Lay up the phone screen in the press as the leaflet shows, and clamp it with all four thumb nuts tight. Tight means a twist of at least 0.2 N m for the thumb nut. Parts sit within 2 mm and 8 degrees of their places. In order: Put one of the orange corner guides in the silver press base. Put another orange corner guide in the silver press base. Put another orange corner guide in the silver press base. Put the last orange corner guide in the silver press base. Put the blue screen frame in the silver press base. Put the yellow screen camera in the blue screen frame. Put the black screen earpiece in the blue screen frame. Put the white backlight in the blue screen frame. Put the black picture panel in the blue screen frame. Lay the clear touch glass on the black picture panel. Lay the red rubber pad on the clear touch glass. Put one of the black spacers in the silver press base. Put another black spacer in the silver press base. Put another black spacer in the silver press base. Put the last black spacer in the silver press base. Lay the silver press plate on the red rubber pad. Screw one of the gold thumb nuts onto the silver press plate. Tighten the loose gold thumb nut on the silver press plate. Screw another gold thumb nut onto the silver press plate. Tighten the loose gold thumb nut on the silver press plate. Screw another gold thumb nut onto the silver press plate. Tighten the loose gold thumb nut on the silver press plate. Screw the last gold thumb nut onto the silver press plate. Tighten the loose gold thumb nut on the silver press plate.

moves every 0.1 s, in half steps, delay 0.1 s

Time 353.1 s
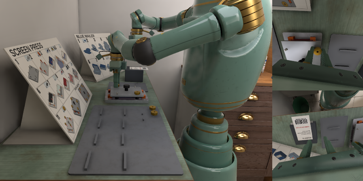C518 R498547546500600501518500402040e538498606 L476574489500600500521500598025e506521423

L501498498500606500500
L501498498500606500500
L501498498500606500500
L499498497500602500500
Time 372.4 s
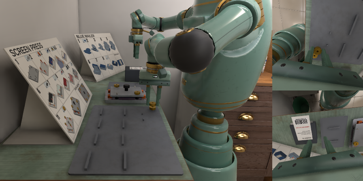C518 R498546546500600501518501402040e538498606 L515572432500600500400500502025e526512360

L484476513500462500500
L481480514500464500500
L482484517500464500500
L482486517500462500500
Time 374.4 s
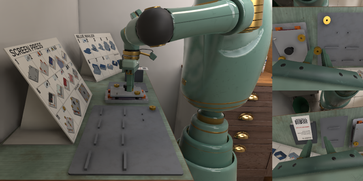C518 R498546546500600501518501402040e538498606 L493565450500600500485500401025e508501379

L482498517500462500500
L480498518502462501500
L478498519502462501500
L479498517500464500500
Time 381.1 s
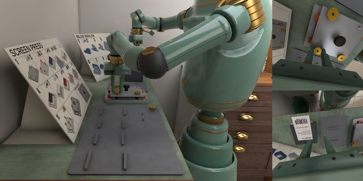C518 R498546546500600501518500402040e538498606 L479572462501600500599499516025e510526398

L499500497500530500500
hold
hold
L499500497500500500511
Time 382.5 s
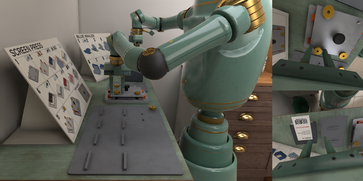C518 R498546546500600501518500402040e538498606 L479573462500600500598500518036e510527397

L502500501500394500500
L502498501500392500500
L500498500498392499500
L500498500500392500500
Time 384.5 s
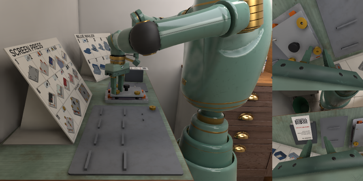C518 R498546546500600501518501402040e538498606 L479573462500600500454500411036e504508395

L501500498500392500500
L500500500500396500500
L500500500500410500500
L502498501500430500500
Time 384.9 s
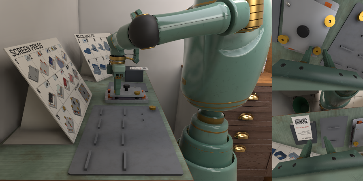C518 R498546546500600501518501402040e538498606 L479573462500600499532499405036e503504395

L503498499502462501500
L503500499502488501500
hold
L500500500500500500497
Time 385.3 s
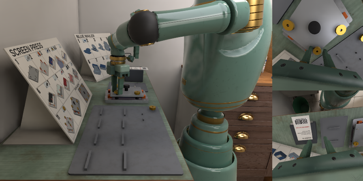C518 R498546546500600501518500402040e538498606 L479573462500600500562500421036e502503395

hold
L500498500500502500497
hold
L501498498500500500497
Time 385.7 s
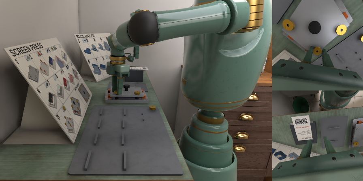C518 R498546546500600501518500402040e538498606 L479573462500600500562500421030e502503395

hold
L501500498500500500497
hold
L501500498500500500497
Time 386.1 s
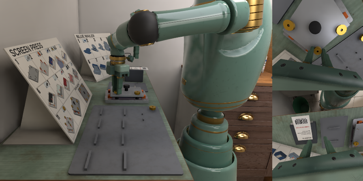C518 R498546546500600501518500402040e538498606 L479573462500600500562500421026e502503395

hold
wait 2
L501500498498524499497
L501500498498550499500
L503500499500574500500
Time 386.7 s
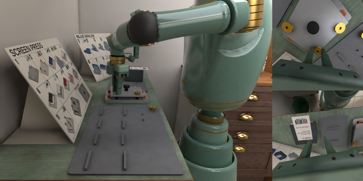C518 R498546546500600501518500402040e538498606 L479573462500600499551499414025e502503395

L503500499500592500500
L503500499500600500500
L503500499500602500500
L503498499500604500500
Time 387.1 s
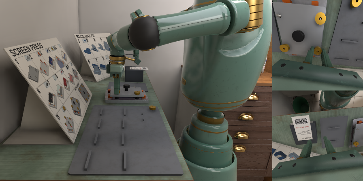C518 R498547546500600501518500402040e538498606 L479573462500600500486500401025e503506395

L503498499500602500500
L501498498500600500500e506522502
L500498500500602500500e506524502
L501498498500602500500e504518501
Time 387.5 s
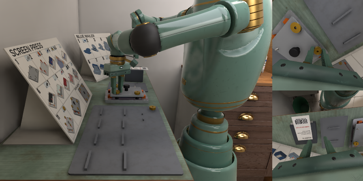C518 R498546546500600501518500402040e538498606 L479573462500600500421500439025e504510395

L501498498500600500500e504516501
L501498498500600500500e506516502
L499498497500602500500e506516502
L499498497500602500500e506516502
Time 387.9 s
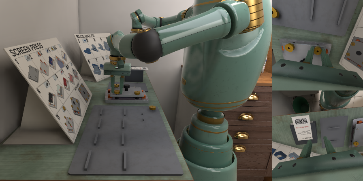C518 R498546546500600501518500402040e538498606 L479573462500600500401500511025e506514395

L499498497499600502500
L499498497499600502500
L501498498500602500500
L501498498500602500500
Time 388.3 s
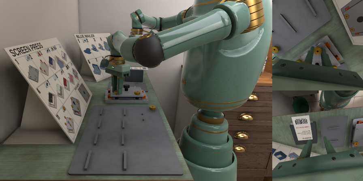C518 R498546546500600501518500402040e538498606 L479573462500600500436500577025e507517395

L499498497500602500500
L501498498500600500500
L501498498502602501500
L501496498502602501500e508520503
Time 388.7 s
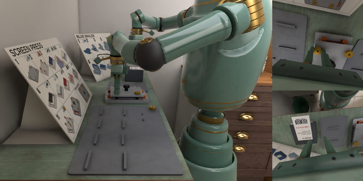C518 R498546546500600501518500402040e538498606 L479573462501600500508500600025e508520396

L501496498500602500500e508520506
L501496498500600500500
L500496500500600500500
L500496500500602500500
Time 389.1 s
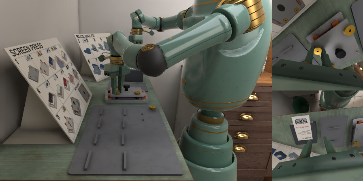C518 R498546546500600501518500402040e538498606 L479573462501600500575499566025e510524397

L500496500502598501500
L500496500502582501497
L500496500500560500500
L500496500500534500500
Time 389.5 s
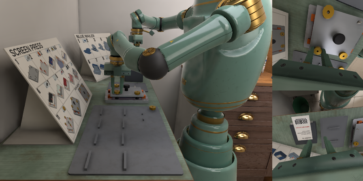C518 R498546546500600501518500402040e538498606 L479573462500600500600500506025e511527398

hold
hold
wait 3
L500496500500500500511
hold
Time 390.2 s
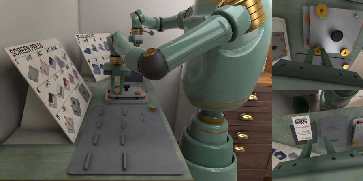C518 R498546546500600501518501402040e538498606 L479573462501600500600499496025e511527398

hold
hold
hold
L503502499
L503502499500484500500e502506501
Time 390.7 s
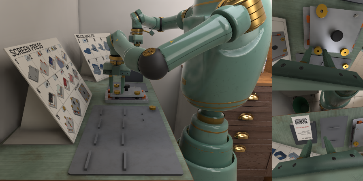C518 R498546546500600501518500402040e538498606 L479573462501600500600499496036e511527398

L500500500500458500500e500502500
L500500500500432500500
L501500498500410500500
L501498498500398500500
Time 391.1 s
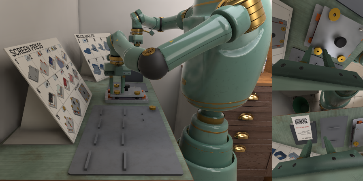C518 R498546546500600501518501402040e538498606 L479573462501600500594499534036e511527398

L501498498499392502500
L500498500500390500500
L501498503500392500500e494488498
L502500501500392500500
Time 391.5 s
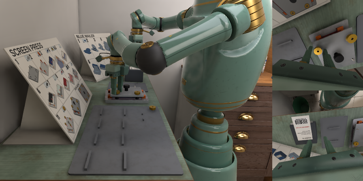C518 R498546546500600501518501402040e538498606 L479573462500600500540500592036e509523396

L500500500500392500500
L500500500500392500500
L500500500500392500500
L500498500500394500500
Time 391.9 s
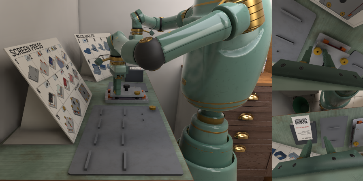C518 R498546546500600501518501402040e538498606 L479573462500600500460500592036e507520396

L501498498500394500500
L501498498500392500500e497488498
L503498499500392500500
L503498499500392500500
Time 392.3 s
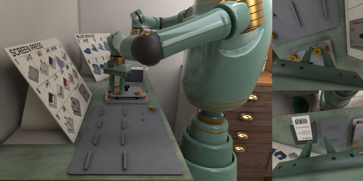C518 R498546546500600501518501402040e538498606 L479573462500600500406500534036e506516395

L500496500500392500500
L500498500501392498500
L501500498501392498500
L501500498500392500500
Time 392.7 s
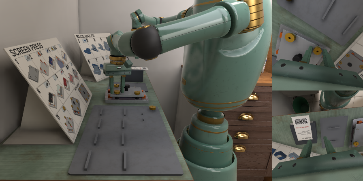C518 R498546546500600501518500402040e538498606 L479573462500600500411500454036e505512395

L502498501500392500500
L502498501500392500500e496488502
L503500499500392500500
L502500501500392500500
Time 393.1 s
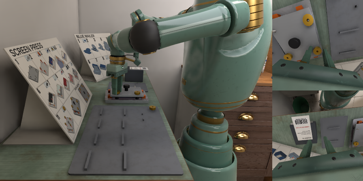C518 R498546546500600501518500402040e538498606 L479573462500600500473500404036e504508395

L500500500500394500500
L500500500500402500500
L502498501500420500500
L502500501500446500500
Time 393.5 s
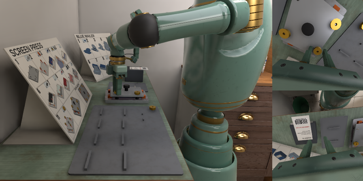C518 R498546546500600501518501402040e538498606 L479573462500600499547499412036e503504395

L502498501502476501500
hold
L500500500500500500500
L500500500500500500497
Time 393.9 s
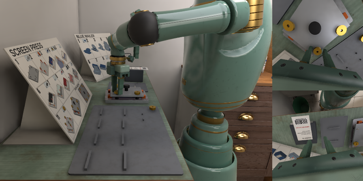C518 R498546546500600501518500402040e538498606 L479573462500600500562500421036e502503395

hold
L501498498500500500497
hold
L500500500500500500497
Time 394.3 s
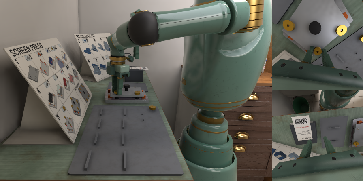C518 R498546546500600501518500402040e538498606 L479573462500600500562500421030e502503395

hold
L502500501500502500497
hold
L502498501500500500497
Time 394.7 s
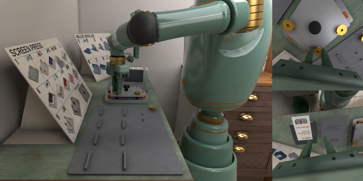C518 R498546546500600501518501402040e538498606 L479573462500600500561500421025e502503395

hold
hold
L500498500500500500497
hold
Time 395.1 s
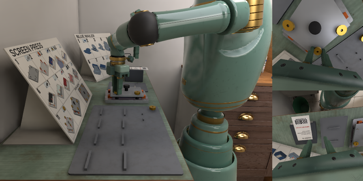C518 R498546546500600501518501402040e538498606 L479573462500600500562500421025e502503395

hold
L500498500500524500500
L500498500500550500500
L500498500500574500500
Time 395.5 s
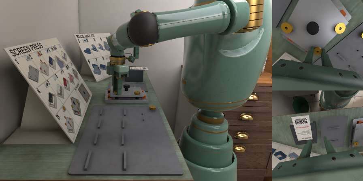C518 R498546546500600501518501402040e538498606 L479573462500600500551499414025e502503395

L500500500500592500500
L500498500500598500500
L500498500500600500500
L500498500500602500500e507524497
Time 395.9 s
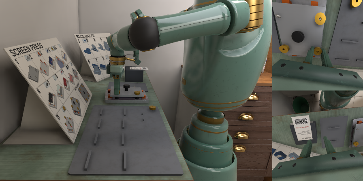C518 R498546546500600501518500402040e538498606 L479573462500600499485500401025e503506395

L500498500500602500500
L502498501502602501500
L502498501502600501500
L502498501500602500500
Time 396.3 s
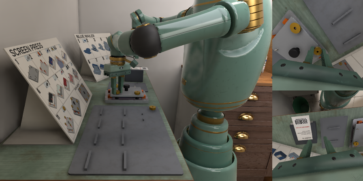C518 R498546546500600501518501402040e538498606 L479573462500600500421500439025e504511395

L501498498500602500500
L501498498500600500500
L501496498500600500500
L501496498500602500500
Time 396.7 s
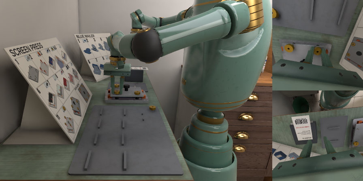C518 R498546546500600501518500402040e538498606 L479573462500600500401500511025e505514395

L500496500500602500500e508520503
L500496500500600500500
L501496498500600500500
L501496498500600500500
